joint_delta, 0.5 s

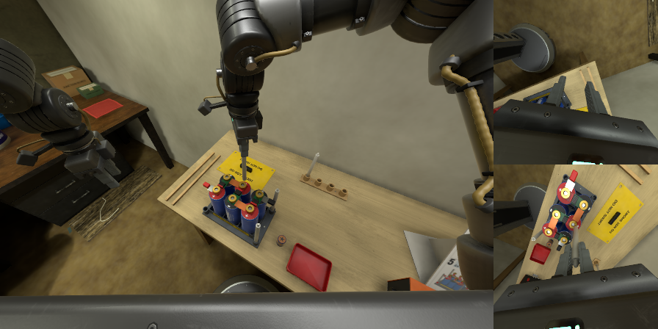R joints 126 -1 -108 98 -66 33 -91, 462 6 343, 0 0 -100, 98 20 0, 13. L joints 133 55 -125 129 -77 20 -88, 403 372 297, 0 0 -100, 92 38 0, 37. Torso joints 802. Base. Camera 127 1 674, 65 -1 -76, -1 -100 0

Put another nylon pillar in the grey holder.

R504482501489511506476487 L501502500500499501498500
